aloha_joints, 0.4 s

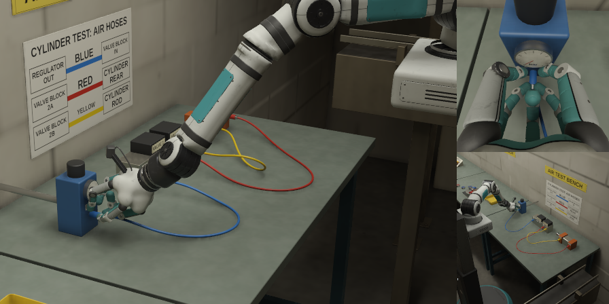R joints -37 84 60 78 -28 94, 745 380 57, 75 0 -66, -53 -59 -61, 24, tips 0 -28 146, 27 -9 147, 3 11 145, 12 -17 93, -11 -1 145. Torso joints 912. Base. Camera -54 1714 826, 33 -87 -37, -93 -36 3
[-0.650, 1.461, 1.051, 1.362, -0.482, 1.644, 0.15, 0.000, -0.028, 0.146, 0.027, -0.009, 0.147, 0.003, 0.011, 0.145, 0.012, -0.017, 0.093, -0.011, -0.001, 0.145, 0.912, 0.000, 0.000, 0.000]

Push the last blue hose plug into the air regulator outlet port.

[-0.641, 1.486, 1.000, 1.384, -0.478, 1.607, 0.14, 0.000, -0.028, 0.146, 0.027, -0.010, 0.146, -0.006, -0.006, 0.133, 0.012, -0.017, 0.093, 0.008, 0.003, 0.132, 0.911, 0.000, 0.000, 0.000]
